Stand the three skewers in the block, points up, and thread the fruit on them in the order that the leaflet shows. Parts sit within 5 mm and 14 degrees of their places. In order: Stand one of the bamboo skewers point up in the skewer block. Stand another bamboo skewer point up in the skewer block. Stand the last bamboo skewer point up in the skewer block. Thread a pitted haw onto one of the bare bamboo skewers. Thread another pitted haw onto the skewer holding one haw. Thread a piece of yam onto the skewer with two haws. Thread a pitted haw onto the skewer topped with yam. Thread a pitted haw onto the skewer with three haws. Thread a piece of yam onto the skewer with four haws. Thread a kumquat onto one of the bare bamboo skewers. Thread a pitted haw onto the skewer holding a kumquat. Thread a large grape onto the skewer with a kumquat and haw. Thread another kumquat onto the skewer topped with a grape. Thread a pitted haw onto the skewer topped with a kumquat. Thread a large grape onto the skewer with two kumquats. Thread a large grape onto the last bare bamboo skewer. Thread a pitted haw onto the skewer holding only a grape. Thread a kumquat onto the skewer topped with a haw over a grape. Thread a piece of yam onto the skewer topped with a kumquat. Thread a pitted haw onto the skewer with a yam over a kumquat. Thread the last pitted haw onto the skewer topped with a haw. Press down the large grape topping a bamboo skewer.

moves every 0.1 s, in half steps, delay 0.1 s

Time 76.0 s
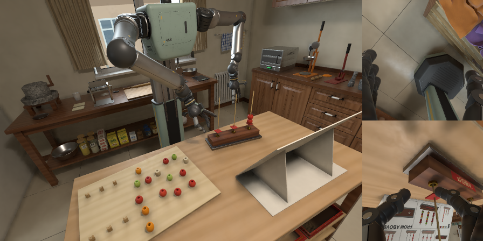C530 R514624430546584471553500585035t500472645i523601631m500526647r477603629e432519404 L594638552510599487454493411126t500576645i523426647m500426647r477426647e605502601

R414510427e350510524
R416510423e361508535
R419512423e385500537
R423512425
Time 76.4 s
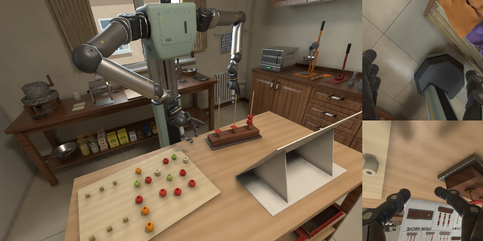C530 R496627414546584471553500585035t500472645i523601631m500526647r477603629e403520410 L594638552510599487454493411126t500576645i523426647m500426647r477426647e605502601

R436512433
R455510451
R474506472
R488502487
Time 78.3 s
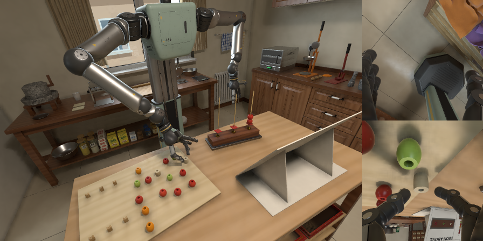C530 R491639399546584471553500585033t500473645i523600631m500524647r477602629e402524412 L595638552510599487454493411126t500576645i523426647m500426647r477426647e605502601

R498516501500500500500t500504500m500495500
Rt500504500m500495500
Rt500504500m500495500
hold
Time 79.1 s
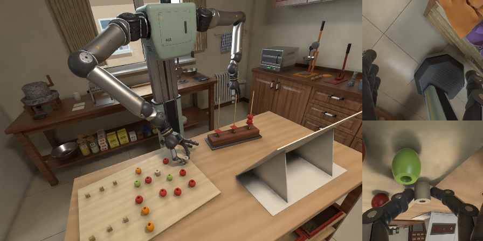C530 R491641399546584471553500585021t500479645i523599633m500517646r477599632e404525411 L594638552510599487454493411126t500576645i523426647m500426647r477426647e605502601

R500486500i500496503r500494505
R504472499i500497503r500494505
R519448498i500495503
R535428496i500497502r500499501
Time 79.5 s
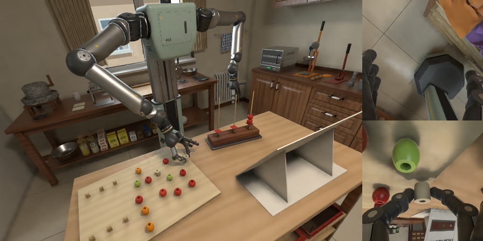C530 R494633399546584471553500585020t500480645i523592638m500517646r477592638e403522411 L594638552510599487454493411126t500576645i523426647m500426647r477426647e605502601

R546416495i500499500r500501499
R555412496e524462482
R562410496e536460478
R565410496e541462479
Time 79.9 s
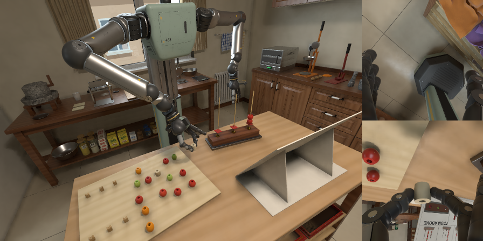C530 R506615398546584471553500585020t500480645i523589640m500517646r477591639e407514407 L594638552510599487454493411126t500576645i523426647m500426647r477426647e605502601

R564414502e547464479
R566414505
R566420508
R568420511
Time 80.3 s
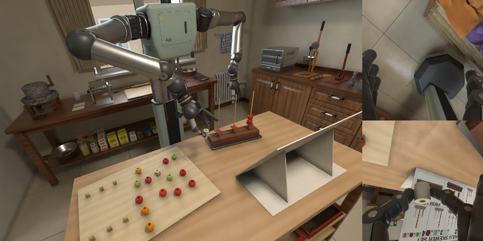C530 R519599398546584471553500585020t500480645i523589640m500517646r477590639e417507403 L594638552510599487454493411126t500576645i523426647m500426647r477426647e605502601

R570424517
R574426522e582460488
R576428530e588458493
R577432539e594460499
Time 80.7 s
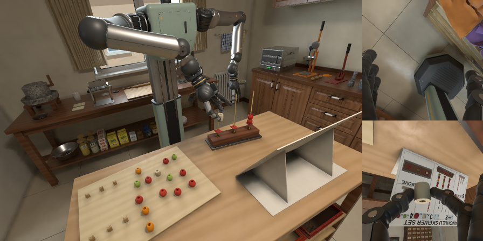C530 R537581404546584471553500585020t500480645i523589640m500517646r477590639e434498401 L595638552510599487454493411126t500576645i523426647m500426647r477426647e605502601

R576442550
R578448556
R576458560
R575468566
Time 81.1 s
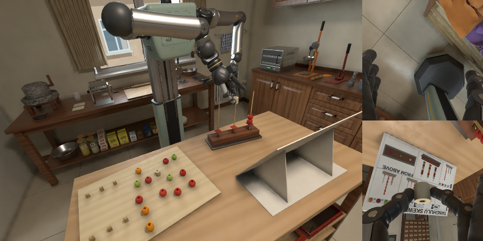C530 R555571416546584471553500585020t500480645i523589640m500517646r477590639e455493404 L595638552510599487454493411126t500576645i523426647m500426647r477426647e605502602

R573476573e601482534
R570484575e601484541
R569490581e595492546
R566496580e591498551
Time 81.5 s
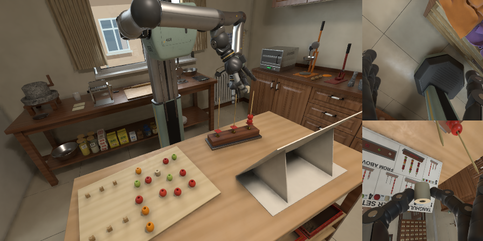C530 R571568433546584471553500585020t500480645i523589640m500517646r477590639e476490412 L595638552510599487454493411126t500576645i523426647m500426647r477426647e605502601

R560502575
R551504567
R536502551
R520502530
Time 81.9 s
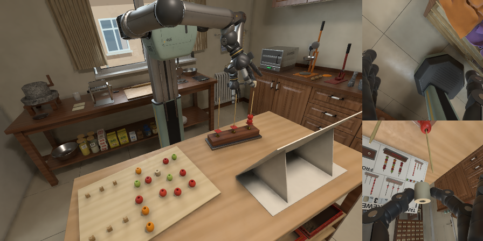C530 R581569446546584471553501585020t500480645i523589640m500517646r477590639e491490422 L595638552510599487454493411126t500576645i523426647m500426647r477426647e605502601

R506502515
hold
R496498501
hold
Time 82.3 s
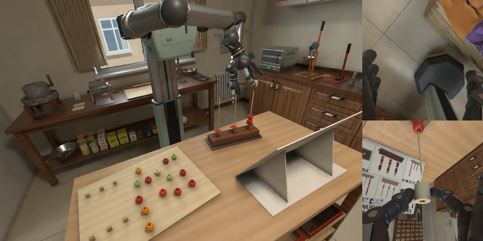C530 R582570447546584471553500585020t500480645i523589640m500517646r477590639e492491424 L594638552510599487454493411126t500576645i523426647m500426647r477426647e605502601

hold
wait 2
R496496501
hold
hold
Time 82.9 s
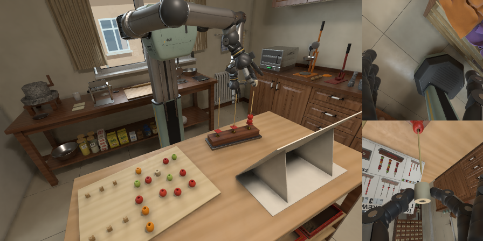C530 R582569447546584471553500585020t500480645i523589640m500517646r477590639e492491424 L595638552510599487454493411126t500576645i523426647m500426647r477426647e605502601

hold
R496510501
R497520502
R498526501
R497530500
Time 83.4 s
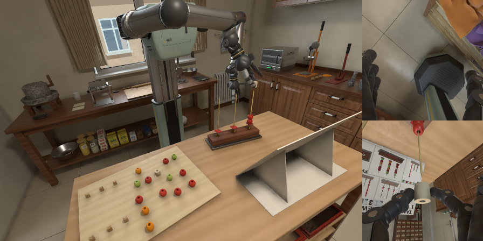C530 R582572447546584471553500585020t500480645i523589640m500517646r477590639e493493424 L594638552510599487454493411126t500576645i523426647m500426647r477426647e605502601

R496534501
R496540501
R496556498
R496578498e505540504
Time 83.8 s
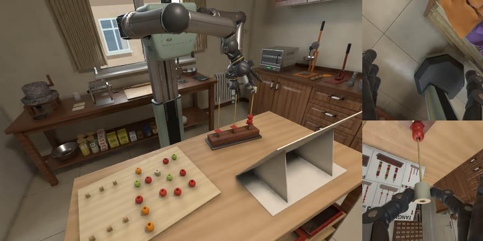C530 R582581447546584471553500585020t500480645i523589640m500517646r477590639e493499424 L595638552510599487454493411126t500576645i523426647m500426647r477426647e605502601

R496588498
R496590498
R494582499
R496564501t500504499i500504497m500496499r500503498
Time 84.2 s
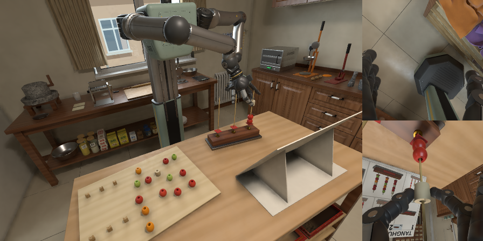C530 R582602446546584471553501585020t500480645i523589640m500517646r477590639e494510426 L595638552510599487454493411126t500576645i523426647m500426647r477426647e605502601

R494544502t500501500i500501499m500499500r500501499
R496528501t500499500i500501500m500501500r500500501
hold
R497502502t500499500m500501500
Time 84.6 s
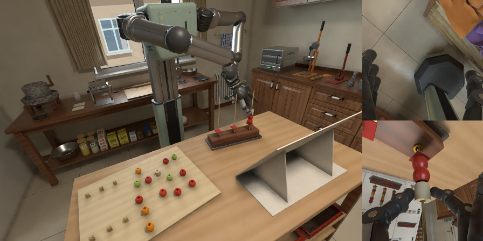C530 R582610446546584471553501585022t500479645i523587641m500519647r477591639e494514427 L594638552510599487454493411126t500576645i523426647m500426647r477426647e605502601

Rt500499500
Rt500497500i500499501m500503500
Rt500493500i500505497m500507500r500505497
R496498501i500509493r500509493
